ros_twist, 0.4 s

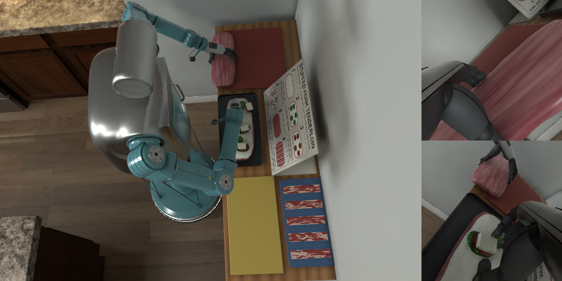R 340 86 915, 0 0 -100, 20 98 0, 27, tips 16 18 107, 16 76 108, 7 44 74. L 332 430 862, 27 -6 -96, -95 16 -28, 96, tips 16 21 118, 22 -111 121, 2 -106 122. Base. Camera 288 -636 2367, -4 39 -92, 99 -11 -9

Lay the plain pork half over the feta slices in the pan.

right_twist: {linear: {x: -0.020, y: -0.059, z: -0.001}, angular: {x: 0.00, y: 0.00, z: -0.71}}
right_gripper: {position: 0.027}
right_thumb: {thumb_x: 0.000, thumb_y: 0.000, thumb_z: 0.000}
right_index: {index_x: 0.000, index_y: 0.000, index_z: 0.000}
right_middle: {middle_x: 0.000, middle_y: 0.000, middle_z: 0.000}
left_twist: {linear: {x: 0.000, y: 0.000, z: 0.000}, angular: {x: 0.00, y: 0.00, z: 0.00}}
left_gripper: {position: 0.096}
left_thumb: {thumb_x: 0.000, thumb_y: 0.000, thumb_z: 0.000}
left_index: {index_x: 0.000, index_y: 0.000, index_z: 0.000}
left_middle: {middle_x: 0.000, middle_y: 0.000, middle_z: 0.000}
cmd_vel: {linear: {x: 0.000, y: 0.000}, angular: {z: 0.000}}
